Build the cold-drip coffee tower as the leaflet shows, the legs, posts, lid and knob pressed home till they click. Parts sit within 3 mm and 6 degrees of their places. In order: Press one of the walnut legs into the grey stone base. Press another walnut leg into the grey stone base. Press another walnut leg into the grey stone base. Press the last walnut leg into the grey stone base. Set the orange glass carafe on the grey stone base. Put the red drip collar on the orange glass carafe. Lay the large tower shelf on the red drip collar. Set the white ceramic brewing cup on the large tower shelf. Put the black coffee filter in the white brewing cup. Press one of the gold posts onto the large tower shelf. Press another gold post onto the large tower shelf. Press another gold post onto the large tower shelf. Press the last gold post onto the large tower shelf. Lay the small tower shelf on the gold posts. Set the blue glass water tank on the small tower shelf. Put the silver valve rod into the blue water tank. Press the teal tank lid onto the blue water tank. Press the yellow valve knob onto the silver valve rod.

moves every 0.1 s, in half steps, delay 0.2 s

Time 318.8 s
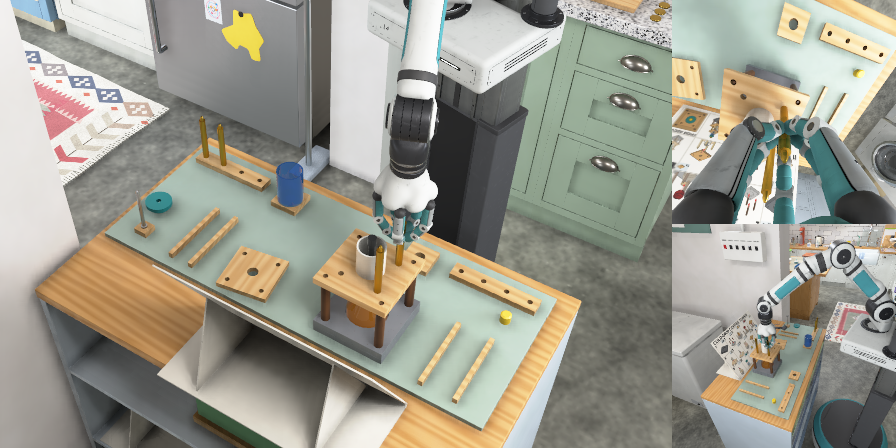C545 R530773514500600500537500407009t500489646i511496646m507510647r492511646l489497647e544654599

R500506504
R500506504
R500506504
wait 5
R500504504
R500502504
R500498502
R500494502
R500492502
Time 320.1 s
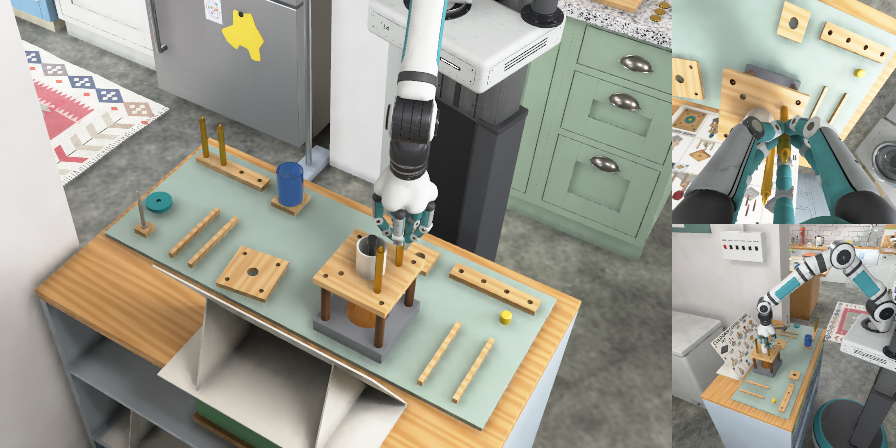C545 R530774514500600500537500407008t500489646i511496646m507510647r492511646l489497647e544655598

R498492504
hold
R500494504t500515491i482507488l522507485
hold
hold
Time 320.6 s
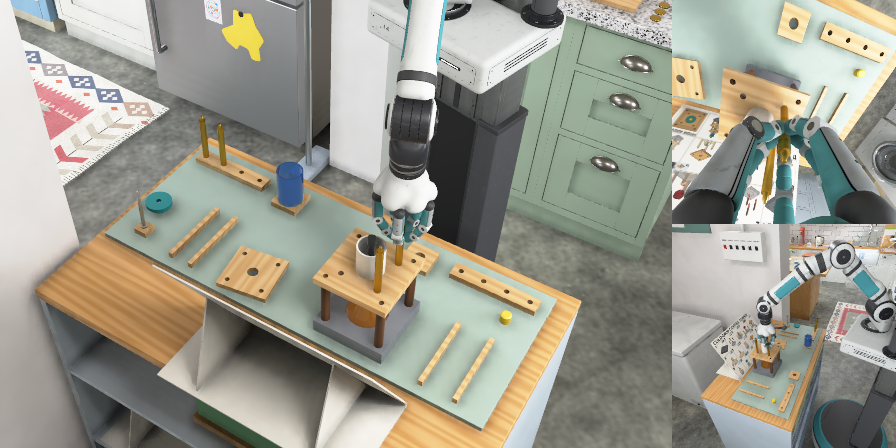C545 R529773514500600500537500407009t500489646i511496646m507510647r492511646l489497647e544654599

hold
R500498504
R500500504
R500500504
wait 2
Rt500511494i486506492m488486489r510488491l517506490
Rt500504498i495502497m496495497r503496497l506502497
